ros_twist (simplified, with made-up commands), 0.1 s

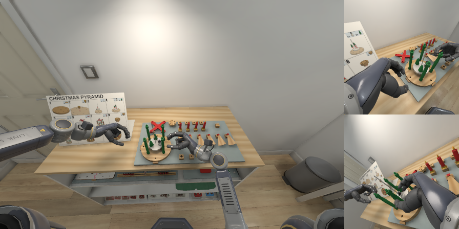R 450 16 130, 0 98 -19, 100 0 -2, 34, tips 15 22 124, 24 71 125, 6 71 126, -10 40 66, -21 39 60. L 452 241 141, -15 -55 -82, -96 27 0, 31, tips 15 -24 124, 24 -70 125, 6 -70 125, -10 -40 66, -21 -39 60. Base. Camera 116 2 614, 74 0 -67, 1 -100 0

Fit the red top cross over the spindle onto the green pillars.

right_twist: {linear: {x: 0.044, y: -0.060, z: 0.038}, angular: {x: -0.44, y: -0.01, z: 0.25}}
right_gripper: {position: 0.033}
right_thumb: {thumb_x: 0.000, thumb_y: 0.000, thumb_z: 0.000}
right_index: {index_x: 0.000, index_y: 0.000, index_z: 0.000}
right_middle: {middle_x: 0.000, middle_y: 0.000, middle_z: 0.000}
right_ring: {ring_x: 0.000, ring_y: 0.000, ring_z: 0.000}
right_little: {little_x: 0.000, little_y: 0.000, little_z: 0.000}
left_twist: {linear: {x: 0.000, y: 0.000, z: 0.000}, angular: {x: 0.00, y: 0.00, z: 0.00}}
left_gripper: {position: 0.031}
left_thumb: {thumb_x: 0.000, thumb_y: 0.000, thumb_z: 0.000}
left_index: {index_x: 0.000, index_y: 0.000, index_z: 0.000}
left_middle: {middle_x: 0.000, middle_y: 0.000, middle_z: 0.000}
left_ring: {ring_x: 0.000, ring_y: 0.000, ring_z: 0.000}
left_little: {little_x: 0.000, little_y: 0.000, little_z: 0.000}
cmd_vel: {linear: {x: 0.000, y: 0.000}, angular: {z: 0.00}}
